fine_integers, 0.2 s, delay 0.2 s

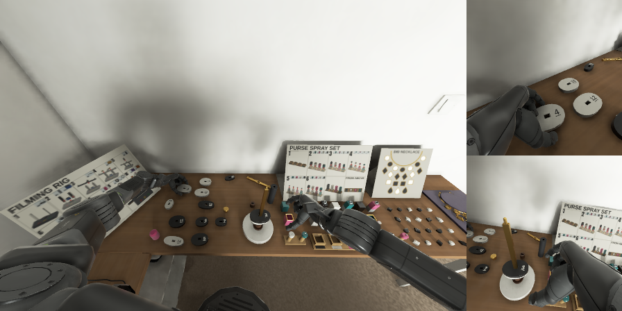R 390 -96 973, -1 46 -89, 100 2 0, 56, tips 15 -2 125, 15 95 125, 6 43 74, -10 40 66, -21 39 60. L 516 434 774, 2 -53 -85, -100 -3 0, 40, tips 16 -9 124, 15 -84 125, 6 -44 75, -10 -41 66, -21 -39 59. Base. Head 15 42. Camera 72 23 1494, 72 19 -66, 26 -97 0
38970,-9641,97303,-19277,-19716,-4733,5583,1505,-159,12461,1502,9517,12535,640,4332,7414,-993,4039,6587,-2134,3929,5973,51621,43406,77427,19380,-18765,5557,3984,1561,-878,12449,1530,-8369,12534,634,-4355,7471,-970,-4052,6571,-2089,-3871,5917,0,0,0,2640,7243

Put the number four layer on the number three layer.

38999,-9635,97291,-19276,-19715,-4734,5643,1511,-166,12462,1506,9534,12533,642,4333,7426,-1002,4031,6538,-2076,3946,5910,51606,43339,77301,19394,-18784,5567,1836,1604,-2375,12362,1627,-6742,12447,634,-4355,7171,-970,-4052,6371,-2088,-3971,5717,8,17,-6,2662,7244
